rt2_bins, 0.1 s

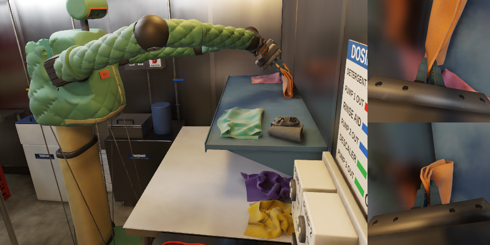R 1019 48 1368, 71 11 -69, -68 -11 -72, 7. L 998 274 1368, 72 1 -69, -69 -1 -72, 9. Base. Camera 1004 -1344 1646, -30 89 -34, 95 29 -8

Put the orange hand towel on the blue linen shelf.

0 123 128 124 128 128 128 243 124 128 124 128 128 128 245 128 128 128
